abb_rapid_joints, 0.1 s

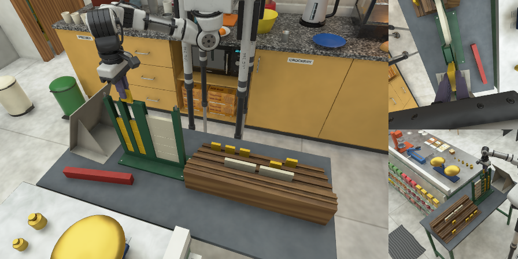R joints 67 108 -73 95 -70 105 -57, 709 -140 349, 0 0 -100, 100 0 0, 11. Torso joints 686. Base. Camera 1222 302 803, -65 -27 -71, -32 95 -6
MoveAbsJ [67.3,108.3,-72.8,94.8,-69.9,104.8,-57.1], vmax, fine, tool0;
g_MoveTo 10.8;
Set_torso [685.6];
Set_base [0.0,0.0,0.0];

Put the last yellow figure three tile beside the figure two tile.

MoveAbsJ [67.9,109.0,-73.8,95.4,-69.1,103.4,-57.3], vmax, fine, tool0;
g_MoveTo 0.1;
Set_torso [684.6];
